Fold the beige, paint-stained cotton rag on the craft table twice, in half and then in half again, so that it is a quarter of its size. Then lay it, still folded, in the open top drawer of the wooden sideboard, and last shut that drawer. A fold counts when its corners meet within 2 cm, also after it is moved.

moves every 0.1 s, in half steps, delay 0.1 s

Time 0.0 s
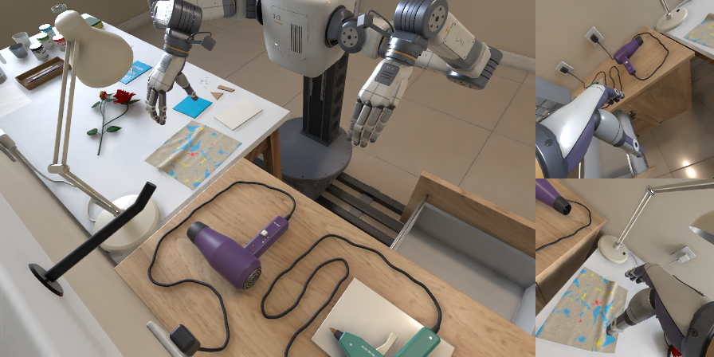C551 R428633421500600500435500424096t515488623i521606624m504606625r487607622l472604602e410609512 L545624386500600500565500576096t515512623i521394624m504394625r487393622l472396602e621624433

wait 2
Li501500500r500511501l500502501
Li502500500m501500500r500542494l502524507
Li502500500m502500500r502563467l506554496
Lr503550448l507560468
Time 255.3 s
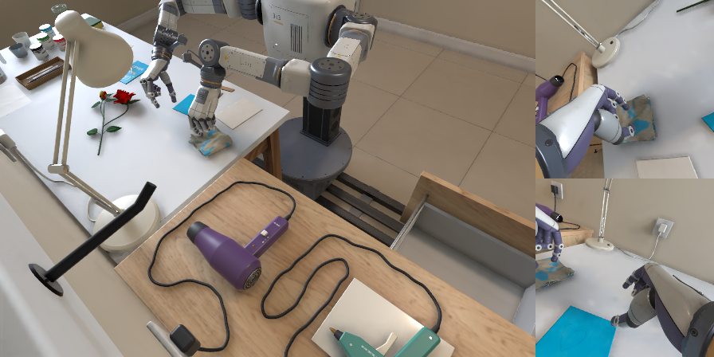C551 R399662468517585451447466423042t512502625i515575625m506544575r490540566l479539560e394632594 L440663433504600505554493584014t516475624i521427625m505464572r490459566l479461560e526616414

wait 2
L497502514494494505500
L492506527487488510500
L487512539481484509500
L486518543480482511500
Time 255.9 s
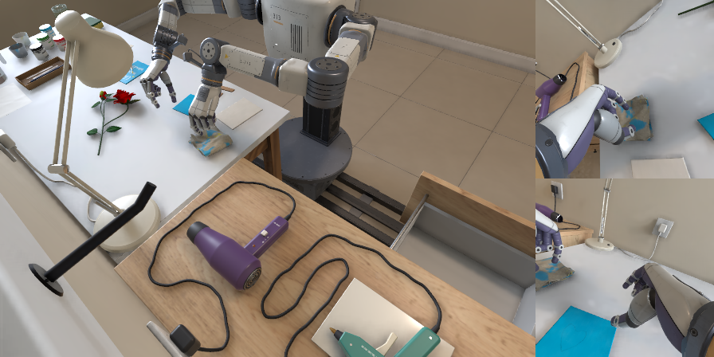C551 R399662468517585451447466423042t512502625i515575625m506544575r490540566l479539560e394633594 L439664436500600501551499586014t516475624i521427625m505464572r490459566l479461560e524616415

L491524531486486508500
L497526514
L501524504
L501520501
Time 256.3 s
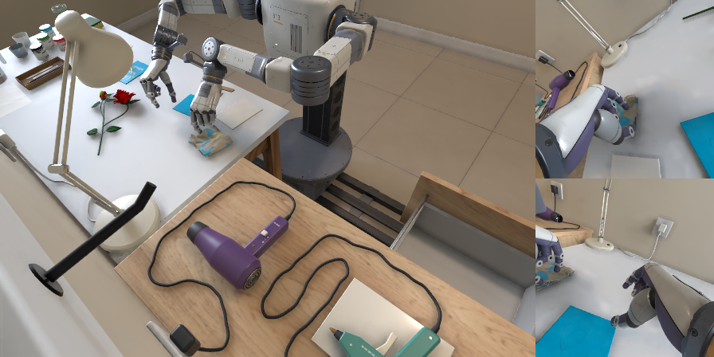C551 R399662468517585451447466423042t512502625i515575625m506544575r490540566l479539560e394633594 L436668442495599491542510590014t516475624i521427625m505464572r490459566l479461560e516617418

L500514500
L500510500
hold
hold
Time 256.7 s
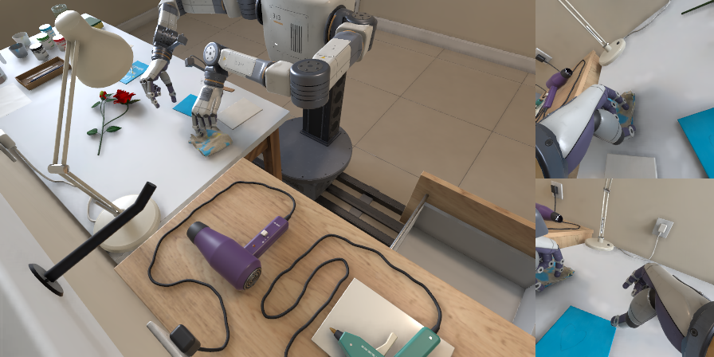C551 R399662468517585450447466423042t512502625i515575625m506544575r490540566l479539560e394632594 L437671442495599491542510590014t516475624i521427625m505464572r490459566l479461560e516619418

L499504499
Lt500501501
Lt499501501i500494500
hold
L500506500t499501501
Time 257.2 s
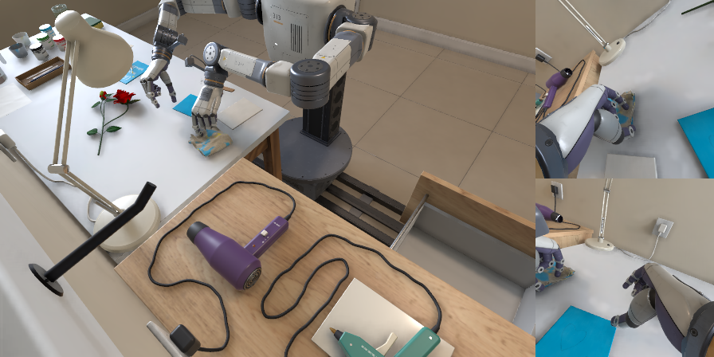C551 R399662468517585450447466423042t512502625i515575625m506544575r490540566l479539560e394633594 L437671442496600491542510590015t516475625i521426625m505464572r490459566l479461560e516619418

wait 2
Lt499502500
Lt499502499
Lt499503498
hold
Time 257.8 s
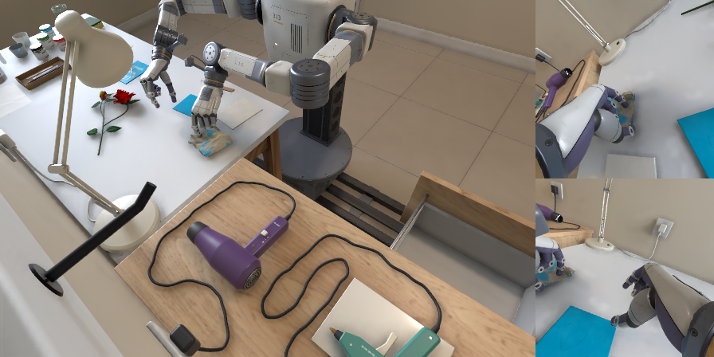C551 R399662468517585450447466423042t512502625i515575625m506544575r490540566l479539560e394633594 L436671442495600491542510590017t515475625i521421625m505464572r490459566l479461560e516619418

hold
hold
Lt500499501
Lt500497502
L500502500t500495502
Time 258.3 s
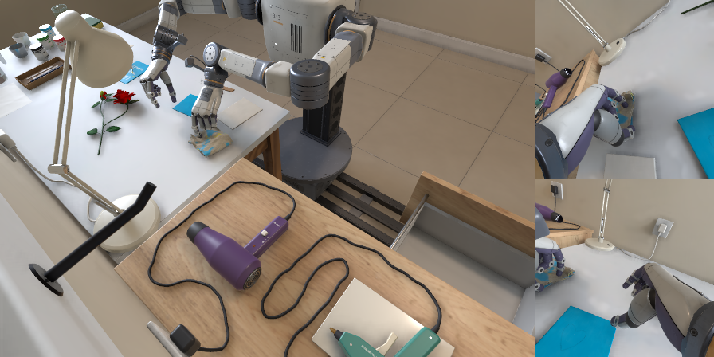C551 R399662468517585450447466423042t512502625i515575625m506544575r490540566l479539560e394633594 L436671442495600491542510590018t515475623i521421625m505464572r490459566l479461560e516619418

L500496500t500495502e497492503
L499492499e503484500
L497492500500504500500t500501500e503490500
L496496501500506500500t501503499
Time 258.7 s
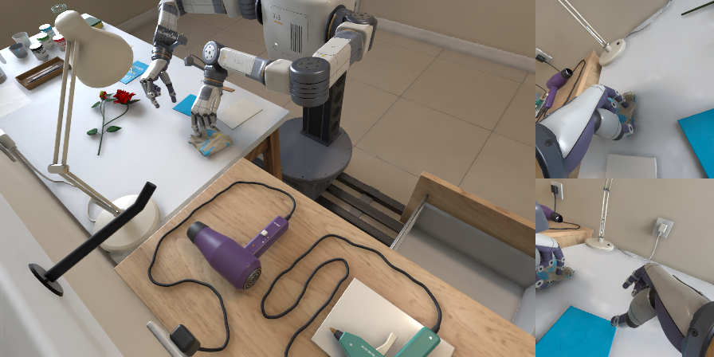C551 R399662468517585451447466423042t512502625i515575625m506544575r490540566l479539560e394632594 L436670442496600491543510590013t515471626i521421625m505464572r490459566l479461560e516617419

L497504503500506500500t501504499
L499512501
L500512500
L500510500
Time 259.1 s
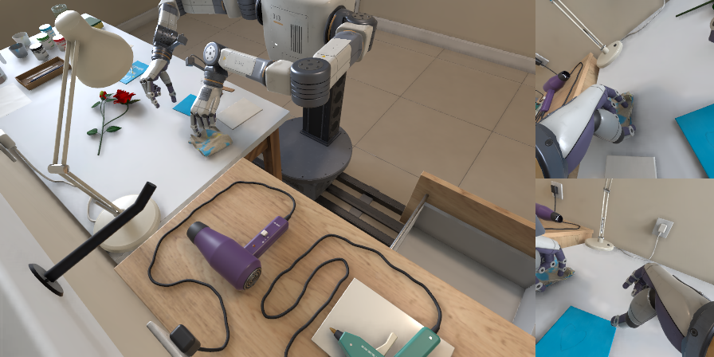C551 R399662468517585450447466423042t512502625i515575625m506544575r490540566l479539560e394633594 L436671442495600491546510588017t516475625i521421625m505464572r490459566l479461560e516618418

Lt500501500
Lt500502500
Lt499504500
hold
Lt499505501
L500508497501500499500
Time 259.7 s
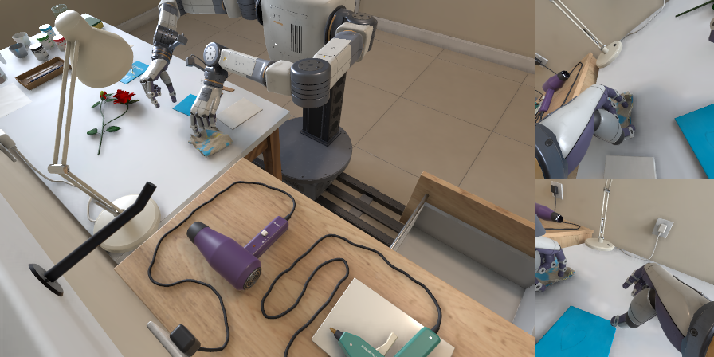C551 R399662468517585450447466423042t512502625i515575625m506544575r490540566l479539560e394633594 L436671442495600492546510589017t516475624i521421625m505464572r490459566l479461560e516618418

L500508497503500497500t499504501
L500508500503500497500t499503501
Lt499502501
Lt499501501
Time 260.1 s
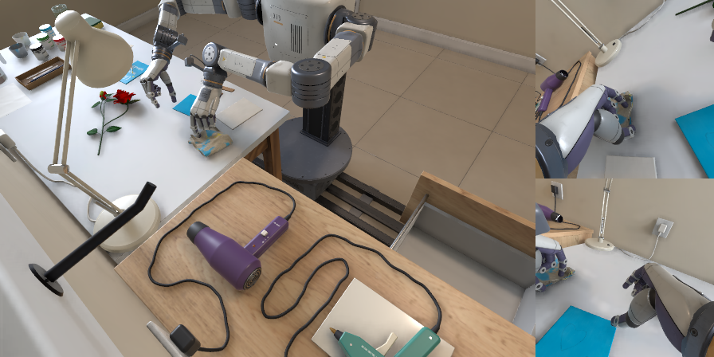C551 R399662468517585450447466423042t512502625i515575625m506544575r490540566l479539560e394633594 L436671442496600494546507589017t516475624i521421625m505464572r490459566l479461560e516618418

hold
Li500493500
Lt498502500
Lt498503500
Lt498503499
hold
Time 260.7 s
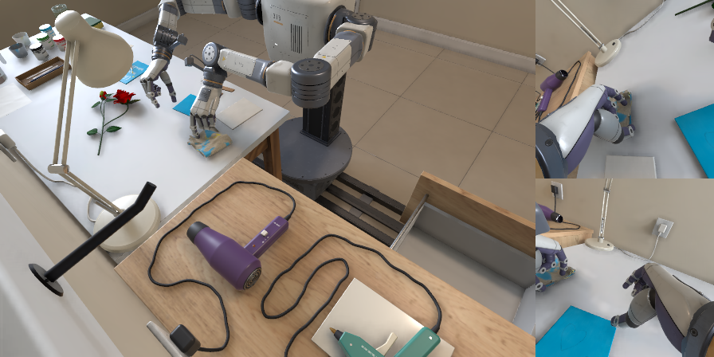C551 R399662468517585450447466423042t512502625i515575625m506544575r490540566l479539560e394633594 L436671442496600494546507589020t515474624i521415625m505464572r490459566l479461560e516618418

L501506499
Lt499502500
Lt498500500
Lt498499501
Lt498498501
Lt498497501
Lt498498501
Lt498499501
L500506497497500500500t498501500
L501504499489500505500t498503499
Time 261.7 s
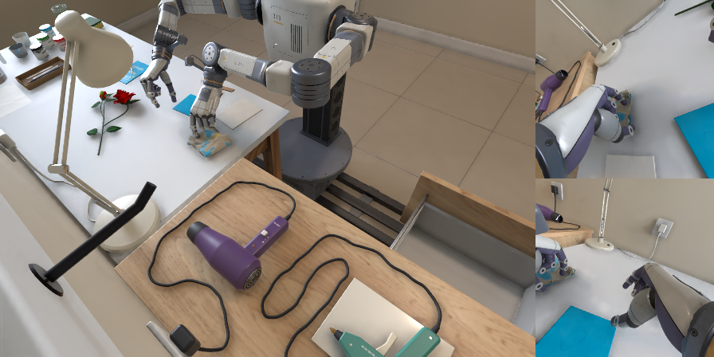C551 R399662468517585450447466423042t512502625i515575625m506544575r490540566l479539560e394633594 L436671443496600494546507589018t515473625i521415625m505464572r490459566l479461560e516618418

L503500503478500509500t497504499
L503494503483500508500t497505499
L503486497t498503499
L501472480506500497500t501501500
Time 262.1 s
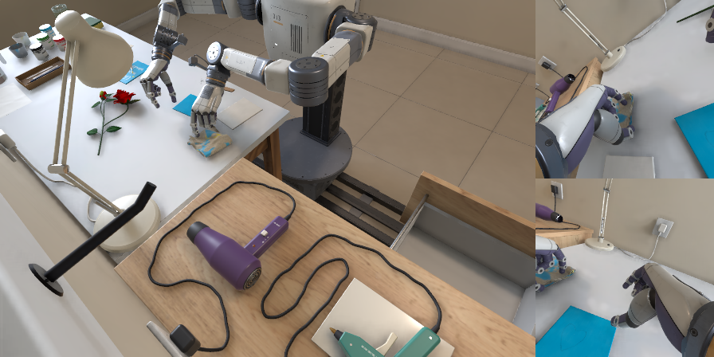C551 R399662468517585451447466423042t512502625i515575625m506544575r490540566l479539560e394633594 L436670443492598484545518587022t513476624i521415625m505464572r490459566l479461560e515618419

L500464465514500492500t503498501
L502470449519498491500
L502482443517500492500t502498501e536490483
L500492456511500495500
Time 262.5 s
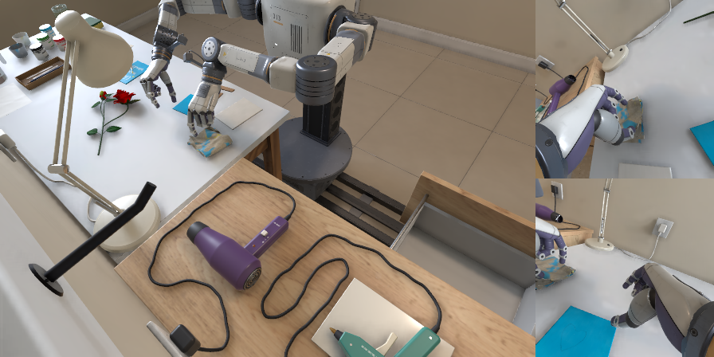C551 R399662468517585450447466423042t512502625i515575625m506544575r490540566l479539560e394633594 L436664436496600492545509589022t515477624i521415625m505464572r490459566l479461560e520615417

L501496477
L500500494
L500500497
hold
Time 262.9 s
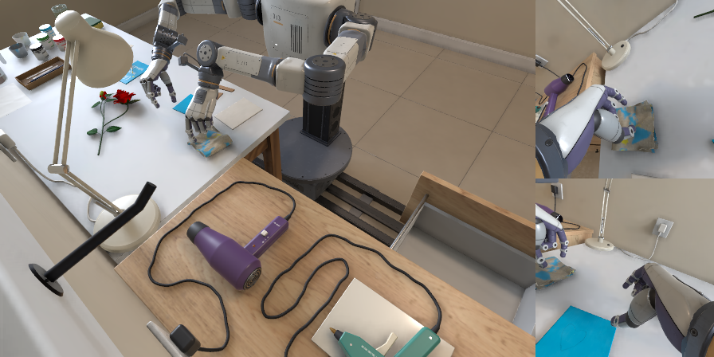C551 R399662468517585450447466423042t512502625i515575625m506544575r490540566l479539560e394633594 L437663430498600497545504589021t516475625i521415625m505464572r490459566l479461560e523615415

hold
Lt501497500i500508500
Li501507501
Li501507501
Li501507501
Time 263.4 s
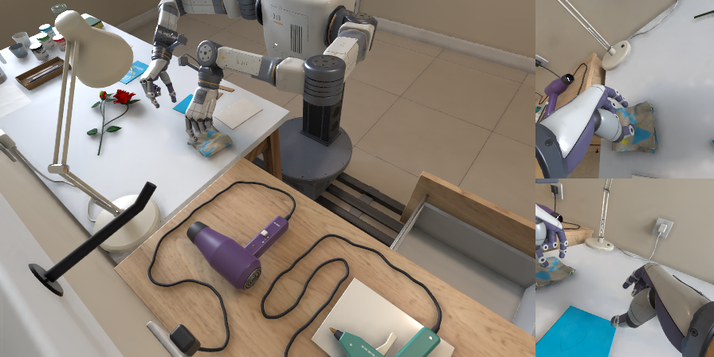C551 R399662468517585451447466423042t512502625i515575625m506544575r490540566l479539560e394633594 L437663430498600497545504589015t517473625i521421626m505464572r490459566l479461560e523615415

Li500508500
Li500509500
Li499509499
Li499507499
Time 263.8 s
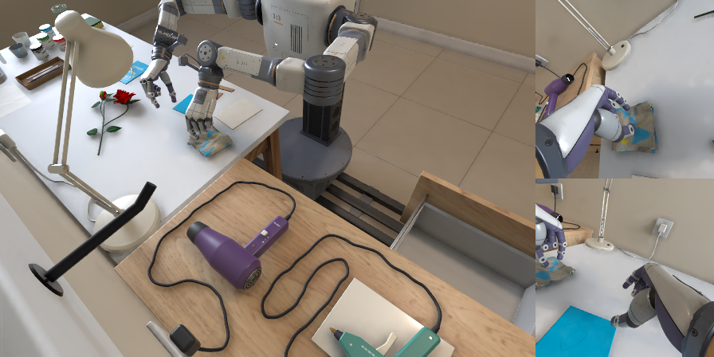C551 R399662468517585451447466423042t512502625i515575625m506544575r490540566l479539560e394633594 L437663430498600497545504589010t517472625i522431626m505464572r490459566l479461560e523615415

hold
hold
L487502501504500499500
L473502503509500495500
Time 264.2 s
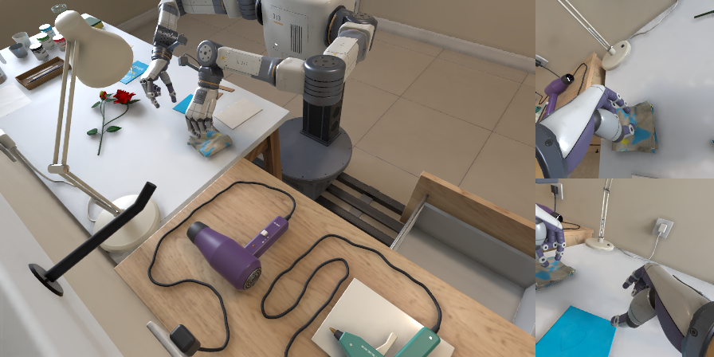C551 R399662468517585451447466423042t512502625i515575625m506544575r490540566l479539560e394633594 L436663430498600497545503589007t517472625i521436625m505464572r490459566l479461560e523615415

L459506506516500491500
L450508506519500491500
L459514503516500493500
L472518502509500495500
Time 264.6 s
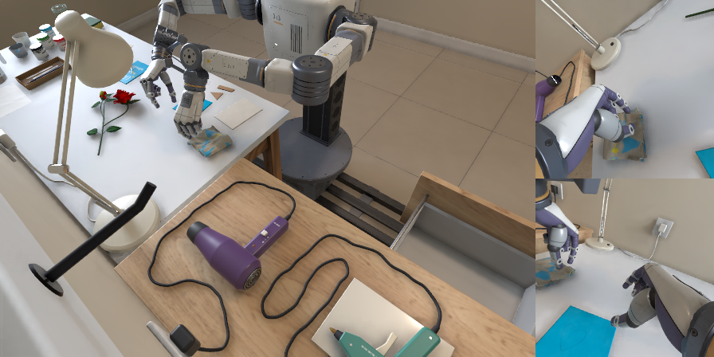C551 R399662468517585451447466423042t512502625i515575625m506544575r490540566l479539560e394633594 L428665432504600509545490589007t517472625i521436625m505464572r490459566l479461560e516616418

L484522501
L494520500
L499520499
L500516500501500501500
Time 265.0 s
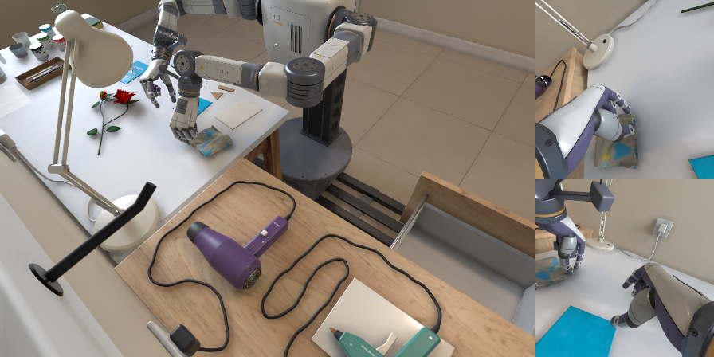C551 R399662468517585451447466423042t512502625i515575625m506544575r490540566l479539560e394633594 L425669432506599511545487588007t517472625i521436625m505464572r490459566l479461560e512619420

L500512500
L500508500
hold
hold
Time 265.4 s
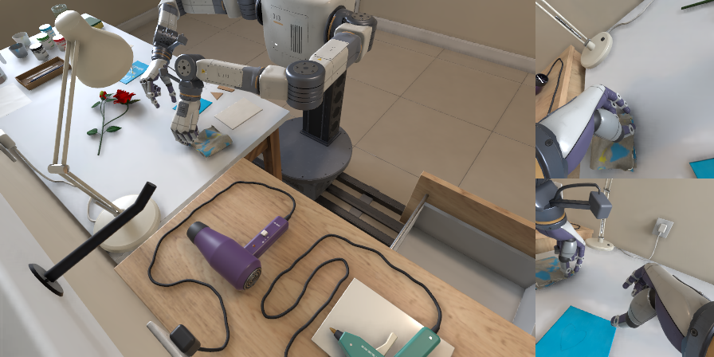C551 R399662468517585450447466423042t512502625i515575625m506544575r490540566l479539560e394633594 L425671432505599512545487588007t517472625i521436625m505464572r490459566l479461560e513621420

Lt500493500i501500500
Li501501500
hold
hold
Li500500501
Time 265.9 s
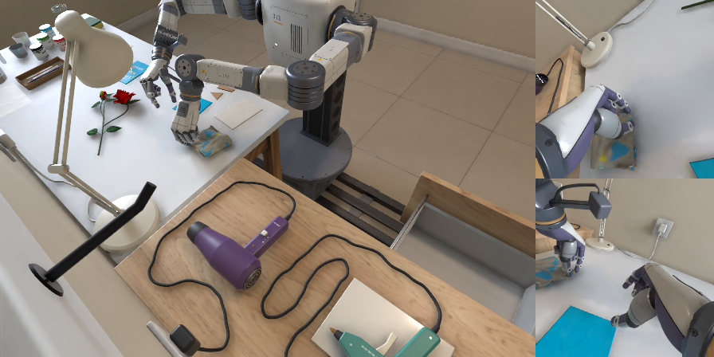C551 R399662468517585451447466423042t512502625i515575625m506544575r490540566l479539560e394633594 L425671432505599512545487588001t517466625i521437625m505464572r490459566l479461560e513621420

hold
Li499499501
Li499498500
Li498497499
Li499495500
Li500495500
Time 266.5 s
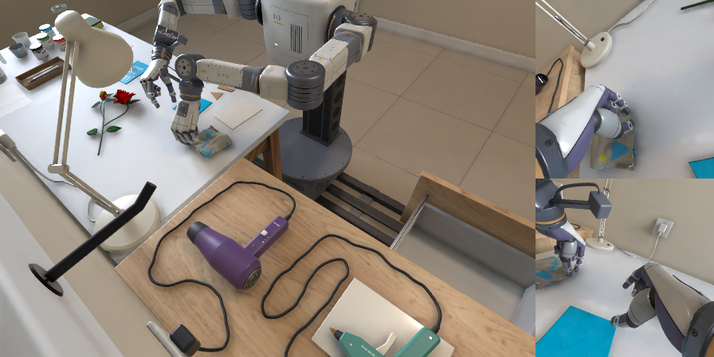C551 R399662468517585450447466423042t512502625i515575625m506544575r490540566l479539560e394633594 L425671432505599512545487588000t517466625i520437625m505464572r490459566l479461560e513621420

Li501496500
L499502499501500499500i502497501
L499500496513500493500i503499502
L497496494522500488500i502503501
L496488496517500489500i501504501
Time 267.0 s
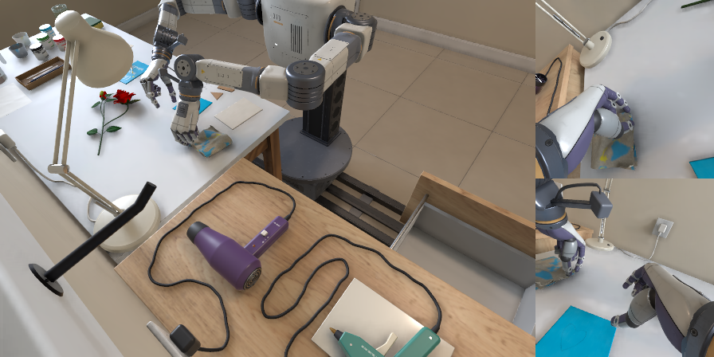C551 R399662468517585450447466423042t512502625i515575625m506544575r490540566l479539560e394633594 L425671432507599515545483588001t517465625i522435626m505464572r490459566l479461560e513621420

L497480500i499505500e494484505
L500472503493498504500i499501499
L505470506481494509500i499498499
L517478515476492512500
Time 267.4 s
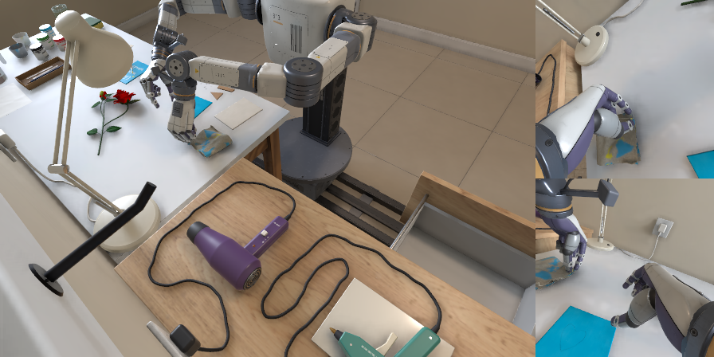C551 R399662468517585450447466423042t512502625i515575625m506544575r490540566l479539560e394632594 L425667432511597521544477587000t517465625i522440626m505464572r490459566l479461560e511619421

L528486521473490512500
L535492525470490512500
L536496527470492512500
L533500526473492512500
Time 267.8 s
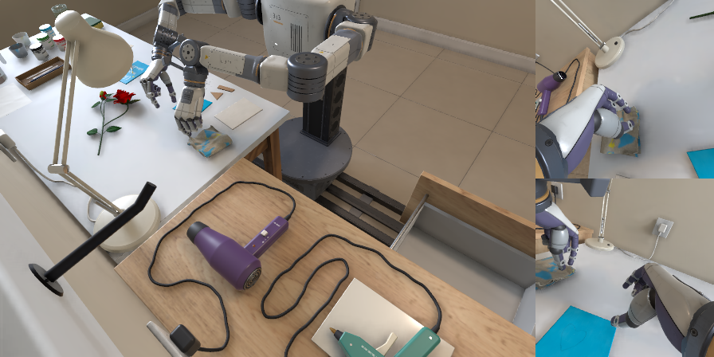C551 R399662468517585450447466423042t512502625i515575625m506544575r490540566l479539560e394632594 L429664435501600501539498592000t517465625i521437625m505464572r490459566l479461560e514615420

L530504524477492511500e497484506
L523506519481494507500e493490507
L517504512486496505500e494494505
Le497498503
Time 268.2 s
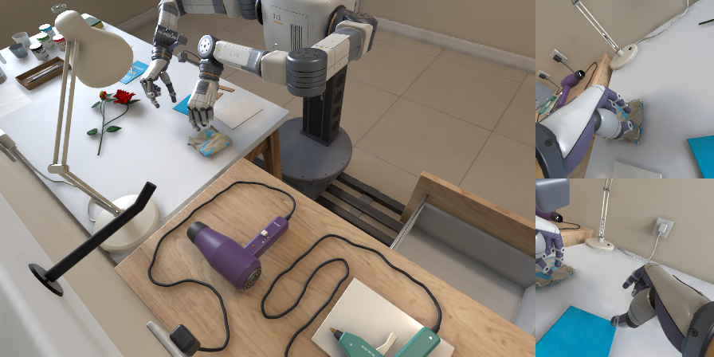C551 R399662468517585451447466423042t512502625i515575625m506544575r490540566l479539560e394633594 L435664439494598483533518593000t517465625i521437625m505464572r490459566l479461560e514612421

hold
hold
hold
Lt500507500i500505500
hold
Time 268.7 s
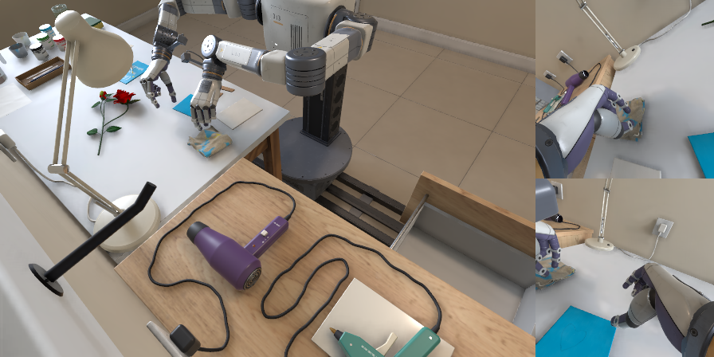C551 R399662468517585451447466423042t512502625i515575625m506544575r490540566l479539560e394633594 L436664439493598480532521592000t517465625i521437625m505464572r490459566l479461560e513612421

Li500505500
Li500503500
hold
hold
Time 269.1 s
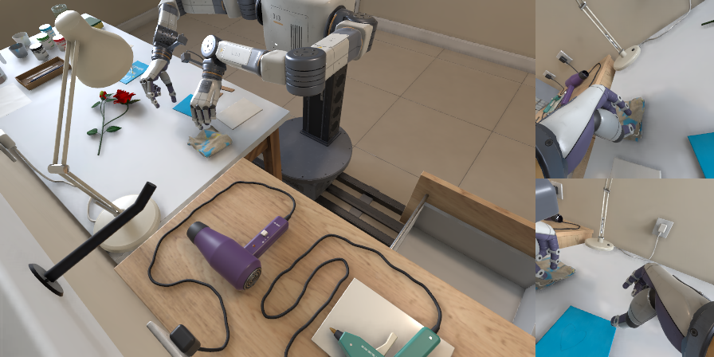C551 R399662468517585451447466423042t512502625i515575625m506544575r490540566l479539560e394633594 L436664439493598480532521592004t517472625i521442626m505464572r490459566l479461560e513612421

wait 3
L504506502
L507514504
L507516504501500499500
L503514506504498499500
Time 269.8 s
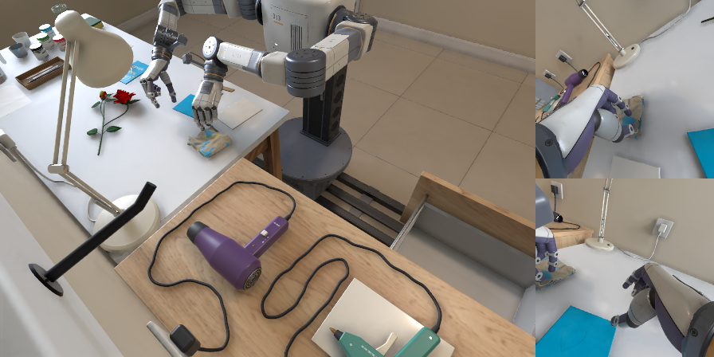C551 R399662468517585451447466423042t512502625i515575625m506544575r490540566l479539560e394633594 L437666440493598481532521592004t517472625i521443626m505464572r490459566l479461560e513613421

L501514504509498497500
L500514503510500496500
L501514501513500496500
L501514501513500496500
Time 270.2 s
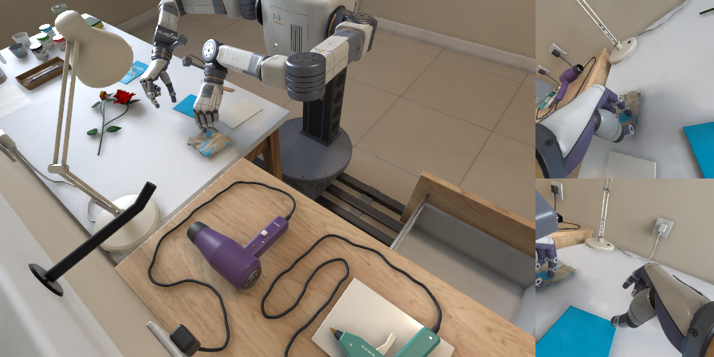C551 R399662468517585451447466423042t512502625i515575625m506544575r490540566l479539560e394633594 L438669441495599486532514594004t517472625i521443626m505464572r490459566l479461560e513615420

L500512500511500495500
L499508499510500496500
Lt500501500
L500506500
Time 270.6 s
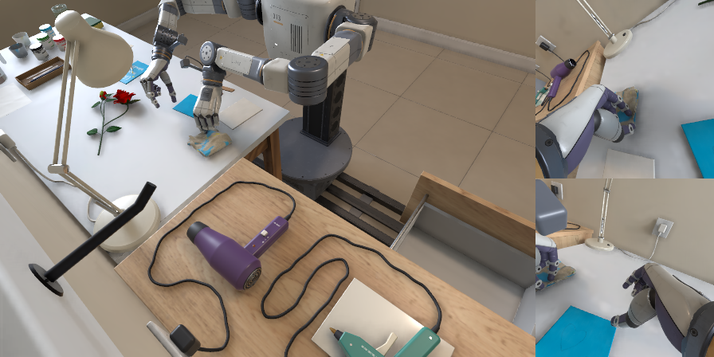C551 R399662468517585450447466423042t512502625i515575625m506544575r490540566l479539560e394633594 L438671441498600495532506595003t517472625i521443626m505464572r490459566l479461560e514617419

hold
hold
Lt499508500
hold
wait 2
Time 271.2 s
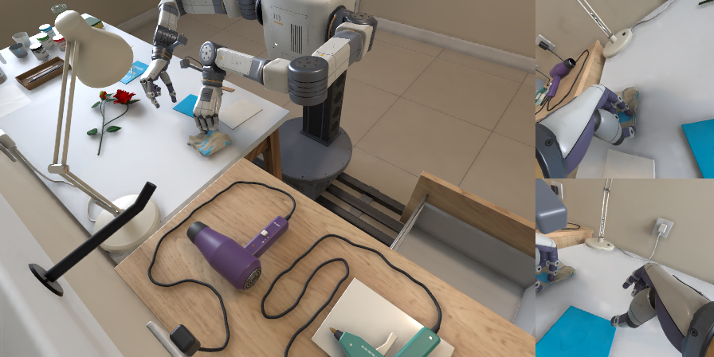C551 R399662468517585451447466423042t512502625i515575625m506544575r490540566l479539560e394633594 L438671441498600495532506595010t516478625i521443625m505464572r490459566l479461560e515617419

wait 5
L500500500
L500494500
L500486500
L500478500
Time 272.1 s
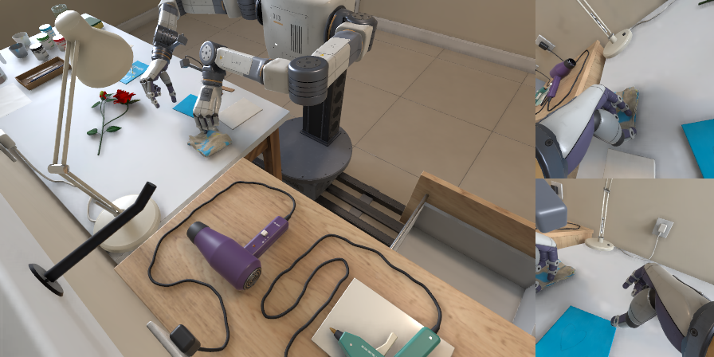C551 R399662468517585451447466423042t512502625i515575625m506544575r490540566l479539560e394633594 L438670441498600495532506594011t515480625i521443626m505464572r490459566l479461560e515617419

L497470491
L495468483
L495474474
L495484472
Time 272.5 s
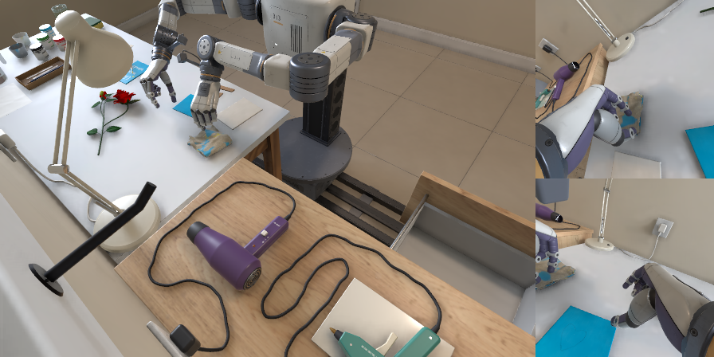C551 R399662468517585450447466423042t512502625i515575625m506544575r490540566l479539560e394633594 L437665440498600495532506594011t515480625i521443626m505464572r490459566l479461560e515614419

L498492480
hold
hold
hold
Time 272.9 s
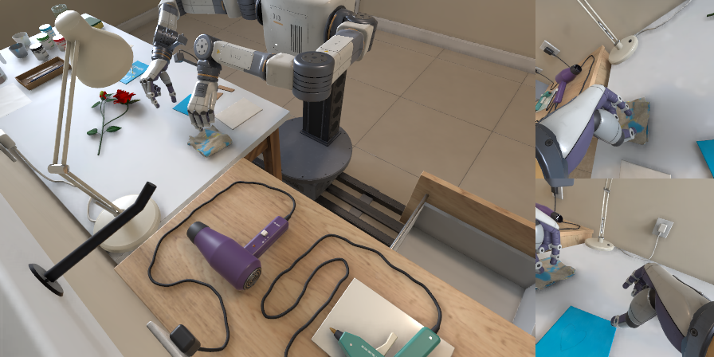C551 R399662468517585451447466423042t512502625i515575625m506544575r490540566l479539560e394633594 L437662436498600495532506594011t515480625i521443626m505464572r490459566l479461560e517614418

L489502494507494499500e491496505
L476502487516486496500
L469504482520482495500
L467508479523480495500
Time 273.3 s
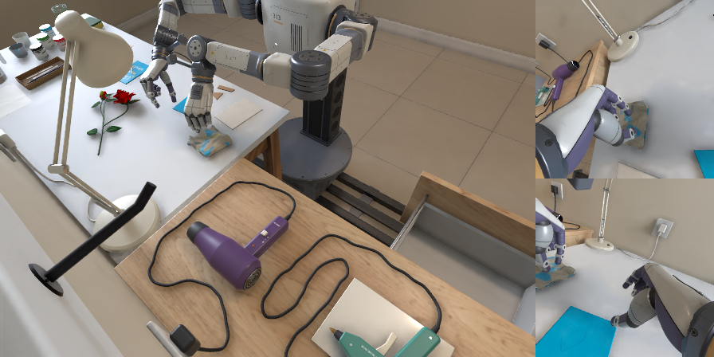C551 R399662468517585450447466423042t512502625i515575625m506544575r490540566l479539560e394632594 L434663434500600502526498597011t515480625i521443626m505464572r490459566l479461560e515613419

L467510479523480495500
L469510482519480496500
L479510487514486498500
L486508491510490499500
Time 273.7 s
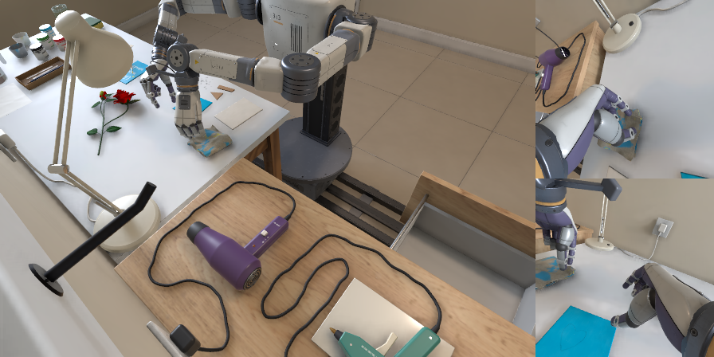C551 R399662468517585451447466423042t512502625i515575625m506544575r490540566l479539560e394632594 L427665431502598517512483598011t515480625i521443626m505464572r490459566l479461560e510617422

L493514496
L497524500
L500526500
L500520500
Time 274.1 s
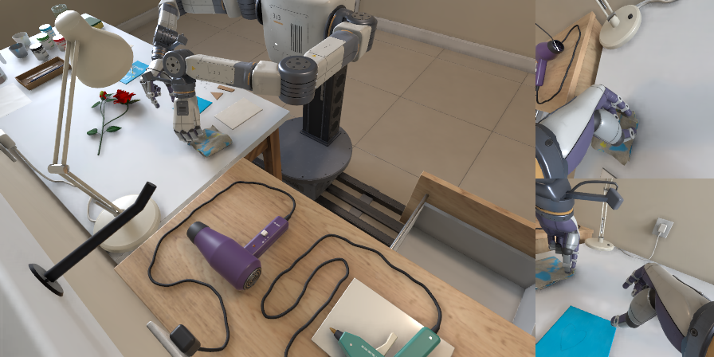C551 R399662468517585451447466423042t512502625i515575625m506544575r490540566l479539560e394632594 L426669430502598520509479597011t515480625i521443626m505464572r490459566l479461560e508619423

L500514500
L500510500
L500506503490500501500
L501506504480500502500
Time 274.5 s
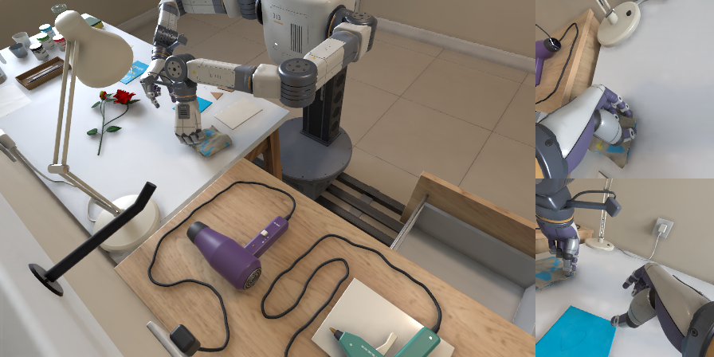C551 R399662468517585450447466423042t512502625i515575625m506544575r490540566l479539560e394632594 L426671430501598519509481598010t515480625i521444625m505464572r490459566l479461560e508621423

L500506506477500502500
L500504506482500501500
L500504503489500500500e493490507
hold
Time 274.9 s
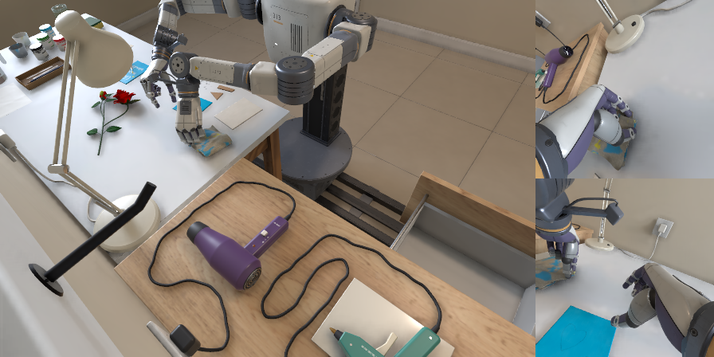C551 R399662468517585450447466423042t512502625i515575625m506544575r490540566l479539560e394632594 L426671430500600505509495599010t515480625i521445625m505464572r490459566l479461560e507620424

hold
hold
Lt501487500
hold
Lt501488500
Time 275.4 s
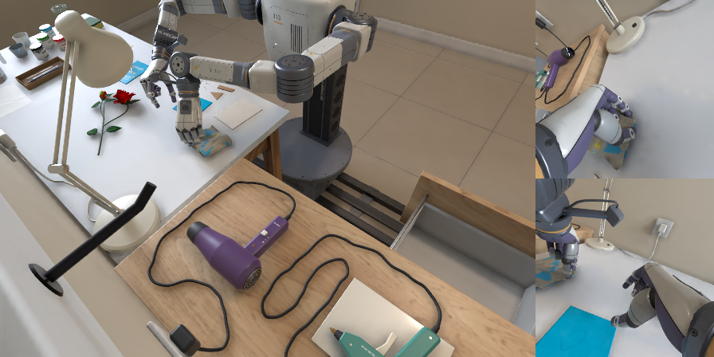C551 R399662468517585450447466423042t512502625i515575625m506544575r490540566l479539560e394633594 L426671430500600504509496600008t516477625i521445625m505464572r490459566l479461560e506619425

Lt501494500
hold
hold
hold
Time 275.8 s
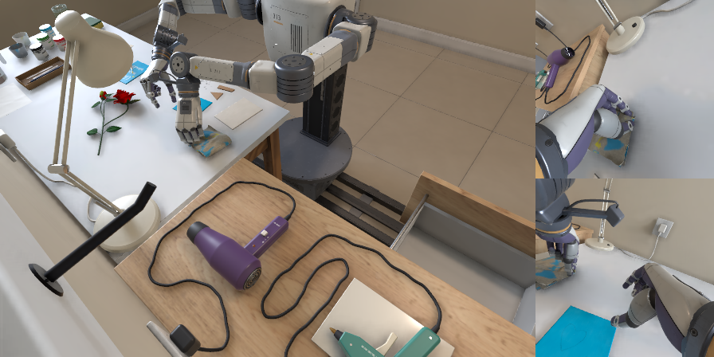C551 R399662468517585450447466423042t512502625i515575625m506544575r490540566l479539560e394633594 L426671430500600504509496600000t517466625i521445625m505464572r490459566l479461560e506619425

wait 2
L500504497513500499500
L500502494526500498500
L500500492530500497500
L500498494524500496500
